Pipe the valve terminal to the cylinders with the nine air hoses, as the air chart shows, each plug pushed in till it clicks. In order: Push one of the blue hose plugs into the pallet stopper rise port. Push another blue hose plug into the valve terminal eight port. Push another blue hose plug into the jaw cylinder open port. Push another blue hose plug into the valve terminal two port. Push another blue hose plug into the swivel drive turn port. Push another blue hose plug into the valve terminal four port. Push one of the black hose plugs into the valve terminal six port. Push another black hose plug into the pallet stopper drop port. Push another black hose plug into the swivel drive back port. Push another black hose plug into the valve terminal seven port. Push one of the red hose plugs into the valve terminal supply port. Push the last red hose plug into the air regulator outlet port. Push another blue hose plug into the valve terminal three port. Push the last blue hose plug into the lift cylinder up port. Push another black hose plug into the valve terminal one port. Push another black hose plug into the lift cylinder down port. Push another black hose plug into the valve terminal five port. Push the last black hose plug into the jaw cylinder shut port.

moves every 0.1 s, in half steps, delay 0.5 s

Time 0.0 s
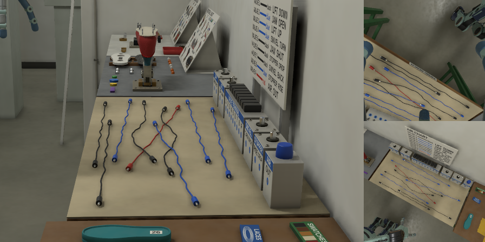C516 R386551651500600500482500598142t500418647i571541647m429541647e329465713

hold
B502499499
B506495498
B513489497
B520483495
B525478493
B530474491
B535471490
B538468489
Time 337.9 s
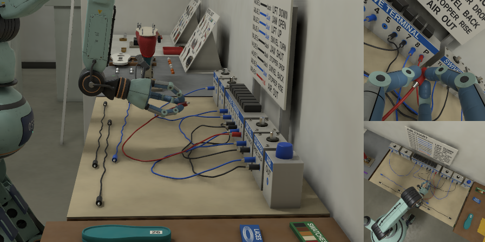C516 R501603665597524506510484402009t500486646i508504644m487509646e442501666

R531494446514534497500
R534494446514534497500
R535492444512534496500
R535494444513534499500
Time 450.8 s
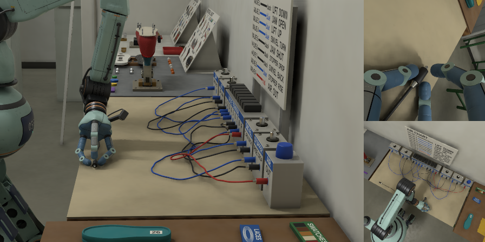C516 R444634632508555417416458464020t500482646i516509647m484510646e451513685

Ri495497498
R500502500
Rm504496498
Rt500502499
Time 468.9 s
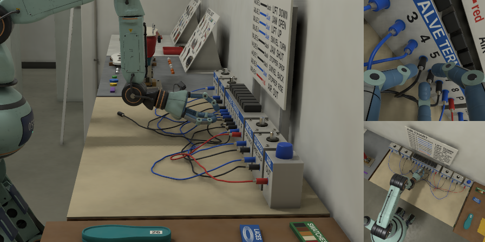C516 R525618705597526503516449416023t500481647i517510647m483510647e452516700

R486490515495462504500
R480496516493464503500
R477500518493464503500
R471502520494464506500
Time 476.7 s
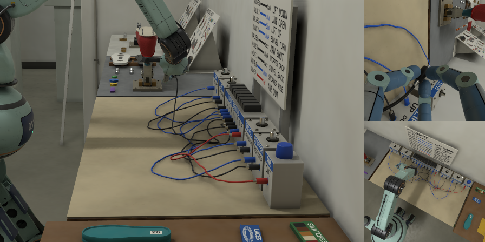C516 R499601761500553585546425547011t500485646i510506645m487508646e444501699

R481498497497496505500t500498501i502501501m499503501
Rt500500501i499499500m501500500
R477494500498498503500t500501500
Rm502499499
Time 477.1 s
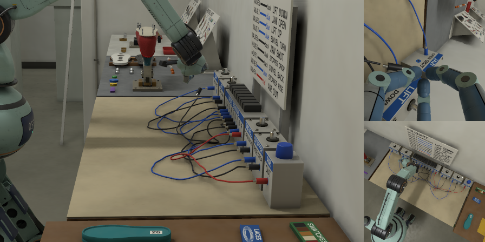C516 R516600763515547587540417539005t500488645i508505644m490504644e448509699

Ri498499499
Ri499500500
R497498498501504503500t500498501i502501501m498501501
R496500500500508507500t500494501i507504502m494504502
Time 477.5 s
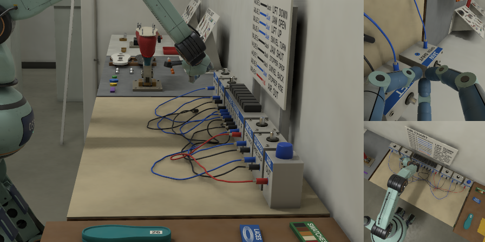C516 R516600763514548587540417539006t500488645i509505645m491505645e448507699

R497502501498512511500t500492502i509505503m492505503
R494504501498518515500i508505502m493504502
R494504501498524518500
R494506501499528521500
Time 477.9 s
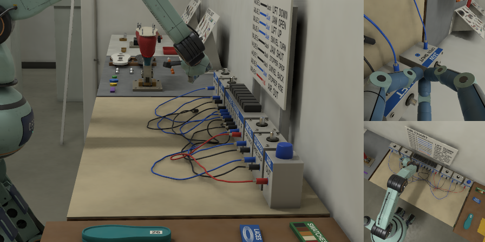C516 R516600763515547587540417539002t500489645i507504644m492505644e448507699

R495512504498528522500
R497514505498528522500
R497514505498528522500
R495516504495528523500
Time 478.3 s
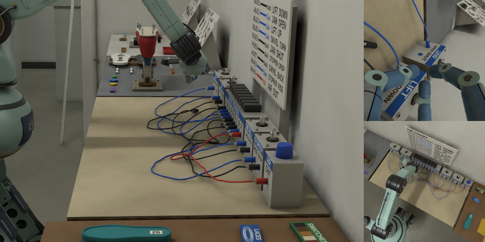C516 R515601763520550584552422534019t500482647i515509647m485509646e445504700

R494518506496528521500
R494520506498530522500
R496522507498528522500
R497528508498528522500
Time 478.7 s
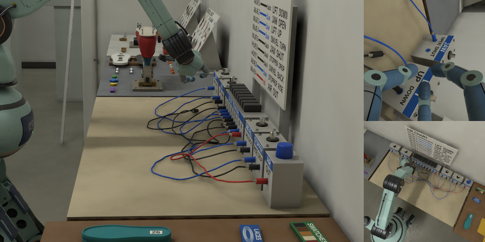C516 R515603764528554579568431523022t500481647i517510647m484510647e444501702

R499542509496528521500
R501552510496528521500
R503550507498524518500
R503542507499518513500
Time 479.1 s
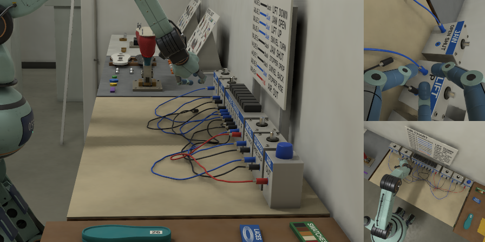C516 R514608765535562570584446506022t500481647i517510647m484510647e441499706

R502528504499512509500
R501516503500506504500
R502508501499502502500
hold
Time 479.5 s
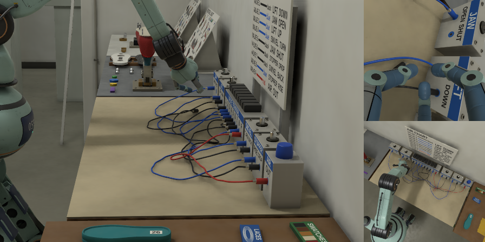C516 R514617766538569561591460488022t500481647i517510647m484510647e443504711

hold
R499508502
R498516503
R498520503
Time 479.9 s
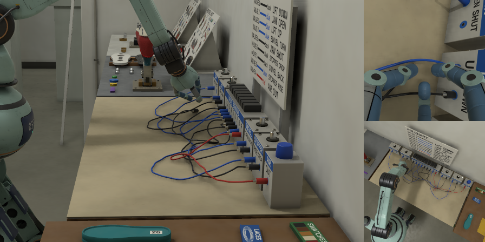C516 R514623767539572558592466481022t500481647i517510647m484510647e444506712

R498520503
R497520501
R498520499
R501516498
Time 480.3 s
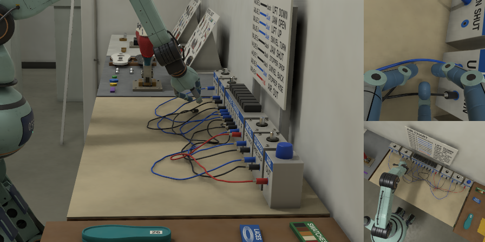C516 R514624767538572558592466482022t500481647i517510647m484510647e444507713

R500512500
hold
R500502500
hold
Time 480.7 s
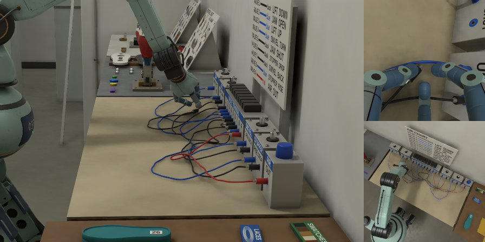C516 R514629768538572558592466482022t500481647i517510647m484510647e446511714

hold
R500502500501500498500
R502504501505496496500
R504508500508494495500m499499500
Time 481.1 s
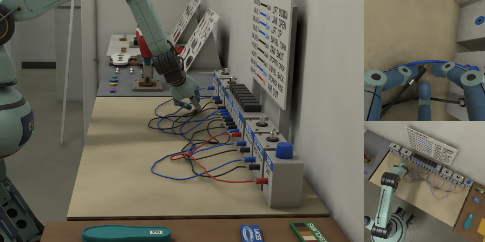C516 R514631768538572558592466482022t500481647i517510647m484510647e447512714

R503508499508494495500
R501508498505496496500
R500510500504498498500
R500508500
R500508500
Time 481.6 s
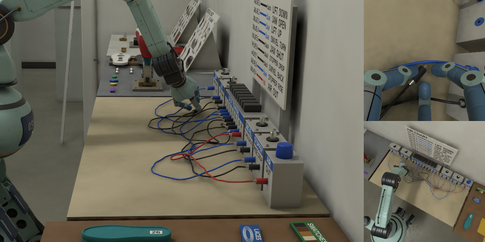C516 R514632768539569561592464483022t500481647i517510647m484510647e448514713

hold
R500504500m498499501
Rt500499500
Rm497498500
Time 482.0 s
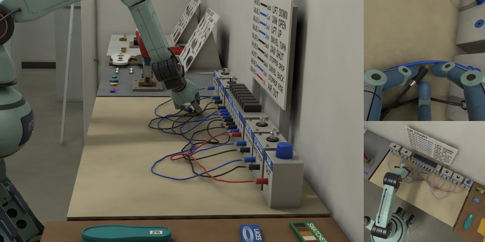C516 R514633768539567564591462484022t500481647i517510647m484510646e449516712

Rt500498500m497498500
R500504500t500501500i497498499m502497499
R499506502t500504499i493496497m506496498
R499508502i494496497
Rt500503499m504496498
Rt500502499i498499499
Rm502496499
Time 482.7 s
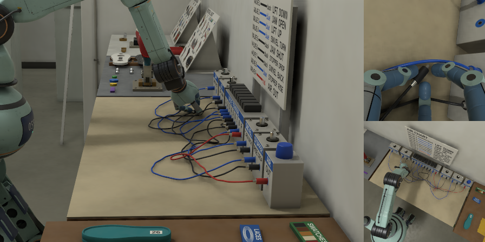C516 R514634768539567564591462484022t500482646i517510647m484510646e449517712

hold
hold
hold
hold
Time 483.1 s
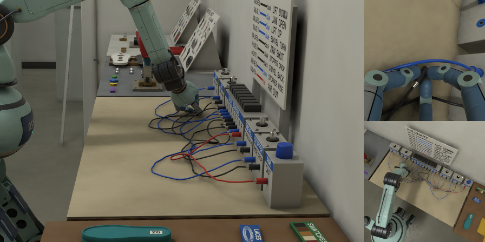C516 R514634768539567564591462484011t500485645i511506644m489509645e449517713

hold
hold
R500504500
R500506500
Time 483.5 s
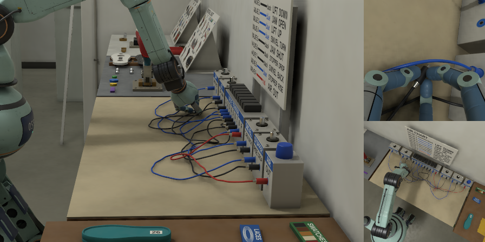C516 R514634768539567564591463483010t500486645i510506644m490509645e449517713

R502508501
hold
R502508501
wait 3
R502510501
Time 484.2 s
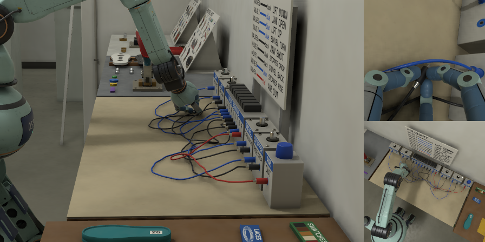C516 R514634768539566564591462484010t500486644i510506644m490510645e450517713

hold
hold
R502498501497492501500i499499500
R502488501497484501500t500499501i501500501m500496499
R499488502503488499500t500497502i504502502m496498501
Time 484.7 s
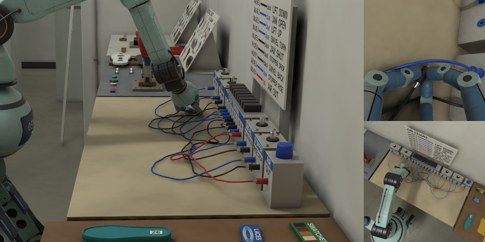C516 R514634768539566564591463484010t500486644i510506644m490510645e450518713

R496492500506496499500t500496501i506504502m494501501
R493496500507498497500t500497501i506504502
R491498504509500496500m495502501
R492500505509500496500i502501501
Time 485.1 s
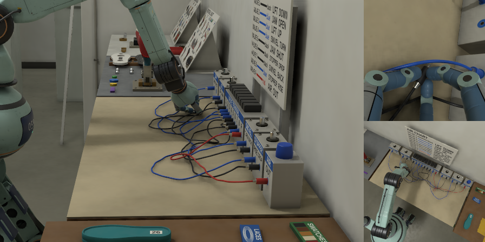C516 R514634768537567564592463486010t500486644i510506644m490510645e450518712

R493500503508500495500
hold
hold
hold
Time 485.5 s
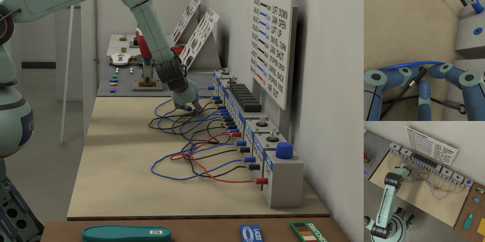C516 R513632768534565568592462490019t500482646i515509646m485509646e450517711

R500500500502500501500m499499500
R506502499503498502500
R509504496505498503500m500499500
R508504495504498505500m500499500
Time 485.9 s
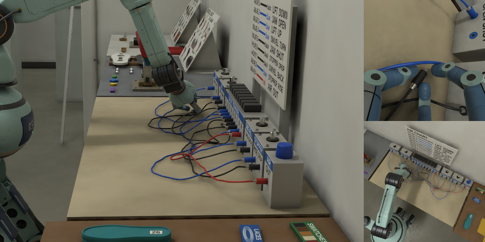C516 R512632769536560571591460488023t500481647i517510647m483510647e450518711

R505506496502498504500
hold
R500506500502500501500
R499506502
